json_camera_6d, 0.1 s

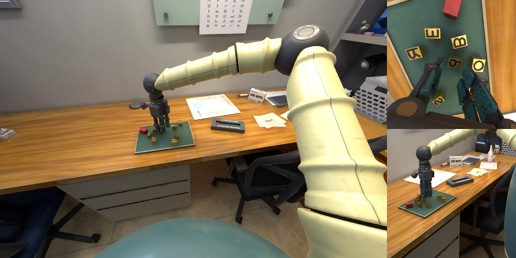R -162 -13 686, 0 75 66, 34 -63 70, 35. Camera 511, 0 -75 -67
{"arm": {"position": [-0.162, -0.013, 0.686], "rotation": [-0.942, -0.223, 0.250, 0.335, -0.626, 0.704], "gripper": 0.035}}

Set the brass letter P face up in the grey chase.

{"arm": {"position": [-0.162, -0.007, 0.692], "rotation": [-0.940, -0.231, 0.249, 0.340, -0.627, 0.701], "gripper": 0.035}}
